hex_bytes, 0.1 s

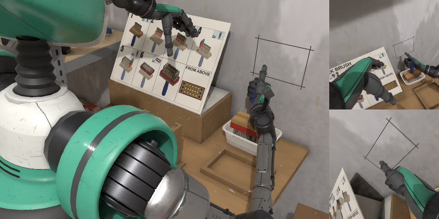R 243 481 936, -55 -5 83, 83 -9 54, 0, tips 66 95 80, 23 46 69, 5 44 69, -11 41 69, -28 43 70. L 48 335 901, 39 92 -8, -63 20 -75, 96, tips 15 12 123, 21 -104 125, 4 -106 126, -12 -107 122, -28 -105 102. Base. Camera 692, -1 53 85, 100 1 0

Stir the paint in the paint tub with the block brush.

800800800800800800FFF800800800800800800800800800800800800800800800800800800800800800000800800800800800800800800800800800800800800800800800800
